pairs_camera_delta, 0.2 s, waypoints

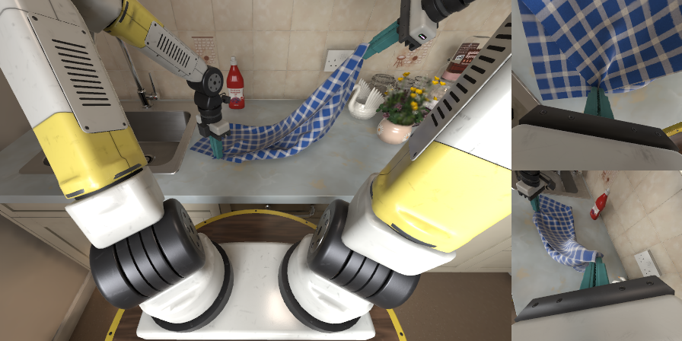R 291 -312 542, -41 9 91, 17 -97 17, 2. L -134 -58 734, 0 70 71, 73 49 -48, 3. Head 0 45. Camera 1404, 0 -70 -71

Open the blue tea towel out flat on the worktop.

R: position x=+0 y=+0 z=+0 rotation rx=+0.0 ry=+0.0 rz=-0.1 grip=-2 | L: position x=+0 y=+0 z=+0 grip=-3 | head pan=+0.0 tilt=-0.1
